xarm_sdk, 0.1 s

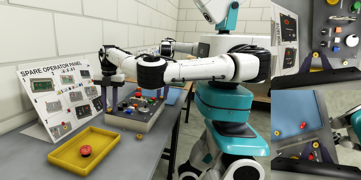R 298 -150 73, 0 0 -100, -77 63 0, 36. L 541 81 73, 0 0 -100, -100 7 0, 36. Base. Camera 336 829 407, 11 -95 -30, -99 -13 3
right.set_servo_cartesian([298.1, -150.3, 72.7, 180.0, 0.2, -129.2])
right.set_gripper_position(237)
left.set_servo_cartesian([541.1, 80.8, 72.5, 179.8, -0.1, -93.9])
left.set_gripper_position(237)
base.move(0.0, 0.0, 0.0)

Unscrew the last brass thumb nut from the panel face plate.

right.set_servo_cartesian([297.9, -150.2, 73.0, 180.0, 0.2, -157.2])
left.set_servo_cartesian([541.1, 80.9, 72.5, 179.9, -0.1, -122.0])
base.move(-0.1, 0.0, 0.0)
